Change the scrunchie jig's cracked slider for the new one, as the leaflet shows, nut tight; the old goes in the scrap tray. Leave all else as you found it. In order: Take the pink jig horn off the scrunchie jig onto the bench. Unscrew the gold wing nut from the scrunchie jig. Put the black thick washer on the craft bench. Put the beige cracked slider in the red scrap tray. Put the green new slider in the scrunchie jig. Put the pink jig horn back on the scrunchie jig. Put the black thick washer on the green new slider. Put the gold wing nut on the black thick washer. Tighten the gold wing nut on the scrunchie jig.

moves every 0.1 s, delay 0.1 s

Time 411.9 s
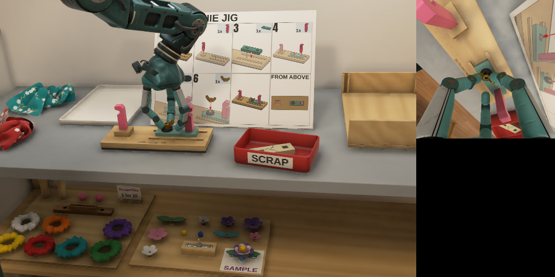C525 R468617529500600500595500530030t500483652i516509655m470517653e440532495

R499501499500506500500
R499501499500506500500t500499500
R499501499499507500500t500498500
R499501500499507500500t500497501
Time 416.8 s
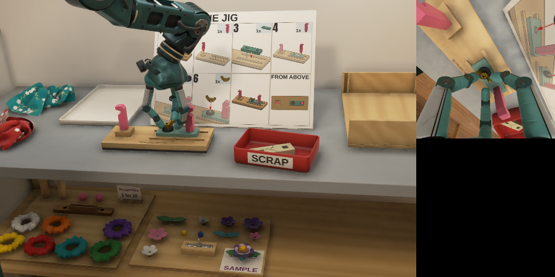C525 R470617529500600500597500525029t500477653i520512653m480512653e441531494

R498501501
R498500501
hold
hold
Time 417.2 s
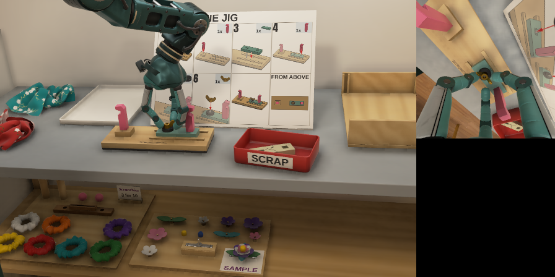C525 R469617529500600500597500525029t500477653i520512653m480512653e441531494

hold
Rt500501500
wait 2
Rt500501500i494496501
Rt500502500
Rt500503500i494496501
Rt500503499i493496500
Ri492496499
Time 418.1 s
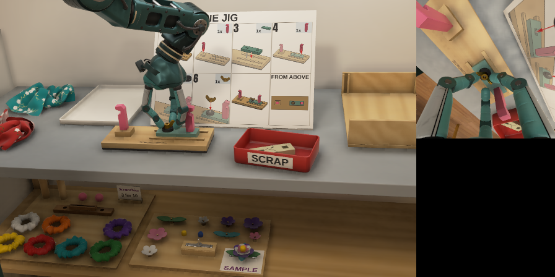C525 R469617529500600500597500525024t500479653i515509654m480512653e441531494

Ri492495498
Rt500499499i491495497
Rt500498499i490494496
Rt500497499
Rt500498500
Rt500499501
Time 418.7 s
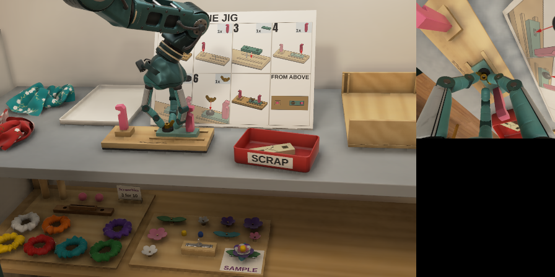C525 R469617529500600500597500525022t500478651i511506655m480512653e441531495

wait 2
R499501499500501500500
R499501499500502500500
R499501499500504500500
R499501498499505500500
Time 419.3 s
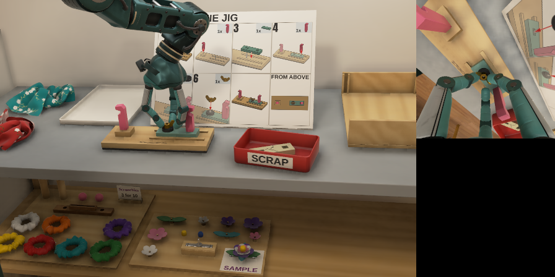C525 R469617529501600500597499523022t500478652i511506655m480512653e441532494

R499501498499505500500
R499502499500505500500t500501501
R499502499500506500500t500502501
R499501499500506500500t500502501
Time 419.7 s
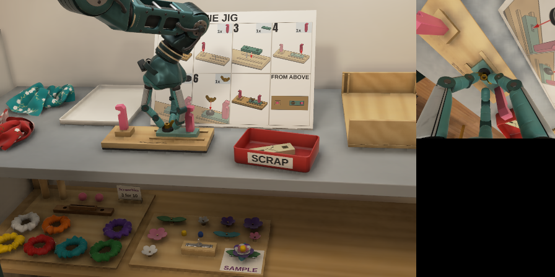C525 R469617529501600500599499517022t500478652i512507655m480512653e440533493

R500502499500506500500
R500502500500506500500t500501499
R500502500500505500500t500499499
R500502500500504500500
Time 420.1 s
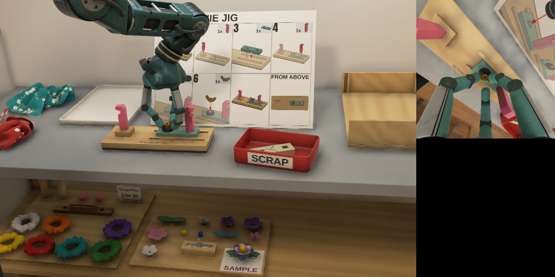C525 R469617529501600500600499509022t500480653i513508656m480512653e439535491

hold
R500501500499503500500
hold
R500501500500503500500
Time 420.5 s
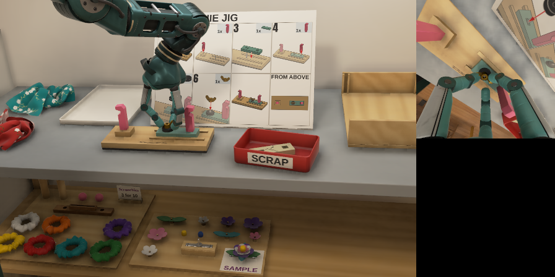C525 R469617529501600500600499506023t500479652i513508656m480512653e439536491

hold
R500501500500503500500
hold
R500501500500503500500
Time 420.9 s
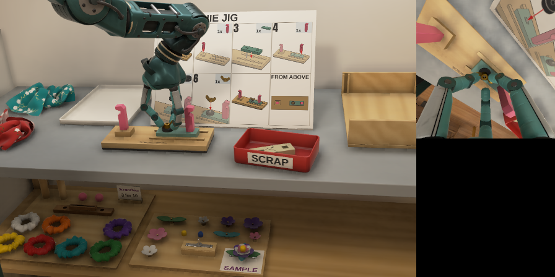C525 R469617529501600500600499504023t500479652i513508656m480512653e438536490

R500501500500503501500
R500501500499503501500
R500501500499505500500
R499501499500506500500
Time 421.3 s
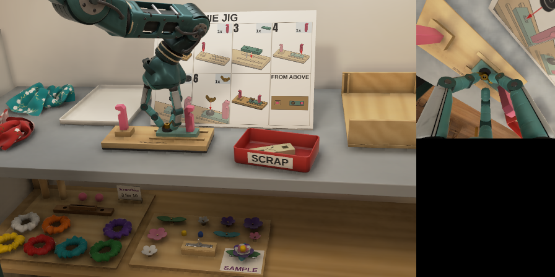C525 R469617529500600500600500501023t500479652i513508656m480512653e439536490

R499501499500506500500
R499502500500506500500
R500502500500505500500
R500501500500504500500
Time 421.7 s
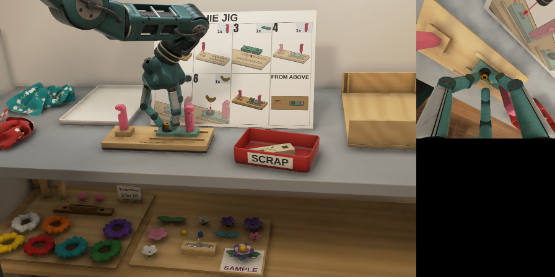C525 R469617528500600500600500494023t500479652i514508656m480512653e437538488

hold
R500502500499503500500
R500502500499504500500
hold
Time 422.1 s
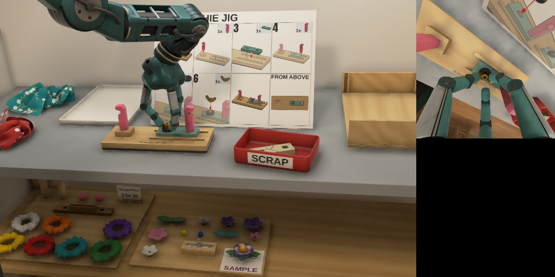C525 R468617528501600500600499491023t500479652i514508656m480512653e437539488

R500501500500503500500
hold
R500500501500500500500
hold
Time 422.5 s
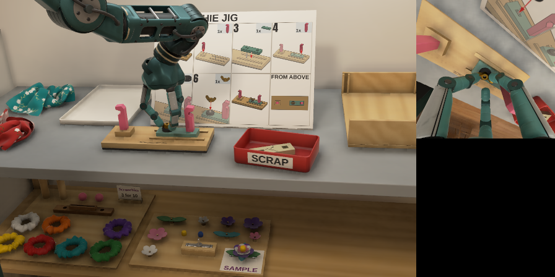C525 R468617528501600500599499489023t500479652i514508656m480512653e436539487

hold
hold
hold
R500500501500498500500i491495496
R500500501500495500500i497498499
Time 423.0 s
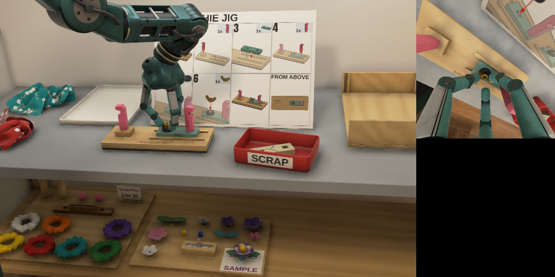C525 R468617528501600500600499490023t500479652i514508656m480512653e436539487

Ri501500500
R499498502t500498500i502501500m499501500
R498496502500502501500t500497500i502501500m498501500
R498493503500504501500t500496500i502501499m497502500
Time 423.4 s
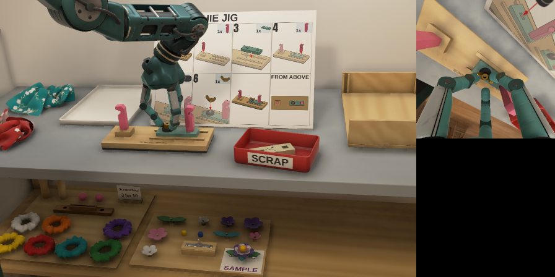C525 R468617528501600500600499494025t500479652i516509656m480512653e437539488

R498490504500506500500t500493500i505503499m494503500
R498489504500508500500t500486500i511507497m490506500
R496489502500512501500t500487500i514508497
R497488502500515500500t500494500i510506498m495503500
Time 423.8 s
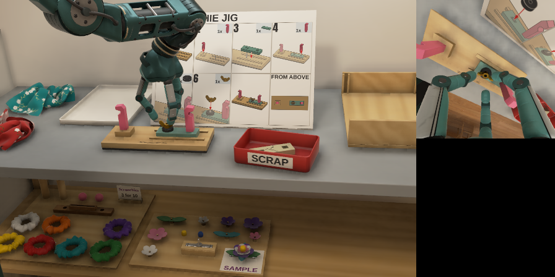C525 R467612530500600500599500484042t500468652i522513654m473516653e435540487

R497489501500516500500t500501500i505503499m499500500
R496489501500516500500m502499500
R496490500500516500500
R497490501500516500500
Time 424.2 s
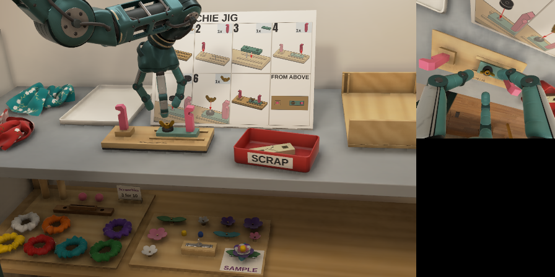C525 R466607530500600500592500461051t500466652i529517653m470517653e431544483

R497488501500516500500
R495487500500516500500
R495487500500516500500
R496488500500515500500
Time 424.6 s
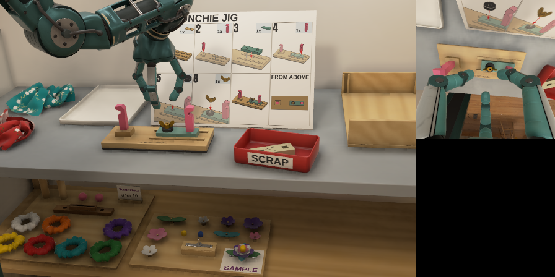C525 R464602531500600500579500439050t500466652i529517653m471517653e427548480

R496490499500513500500
R497492500500512500500
R498494500500509500500
R499495500500506500500
